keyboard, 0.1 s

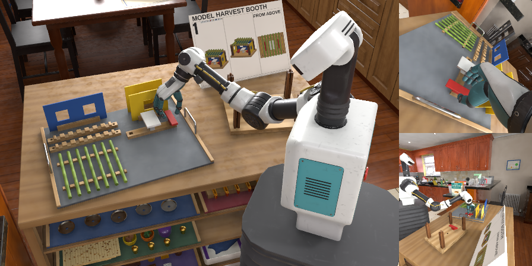R -126 1008 1333, 1 100 -4, -93 -1 -37, 36, tips 15 22 124, 21 72 125, 4 72 125, -12 73 122, -28 75 110. Base. Camera 1076, -1 64 77, 100 2 0

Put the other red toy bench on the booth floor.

> f2
